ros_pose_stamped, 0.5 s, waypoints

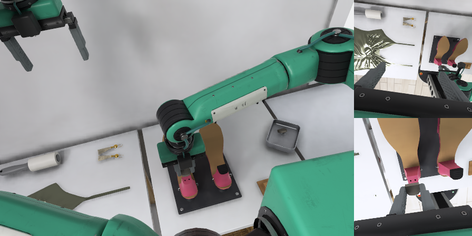R 397 241 984, 0 0 -100, 8 -100 0, 27. L 518 463 1319, 0 0 -100, 0 -100 0, 110. Camera 30 248 1612, 66 -2 -75, -16 -98 -12
right_pose: {position: {x: 0.3968, y: 0.2413, z: 0.9837}, orientation: {x: 0.999, y: 0.038, z: 0.001, w: 0.002}}
right_gripper: {position: 0.0267}
left_pose: {position: {x: 0.5182, y: 0.4628, z: 1.3192}, orientation: {x: 1.000, y: 0.001, z: -0.001, w: 0.001}}
left_gripper: {position: 0.1100}

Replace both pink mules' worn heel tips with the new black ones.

right_pose: {position: {x: 0.4668, y: 0.0548, z: 0.9787}, orientation: {x: 1.000, y: -0.012, z: -0.002, w: 0.000}}
right_gripper: {position: 0.0004}
left_pose: {position: {x: 0.5176, y: 0.4621, z: 1.3199}, orientation: {x: 1.000, y: 0.001, z: -0.001, w: 0.001}}
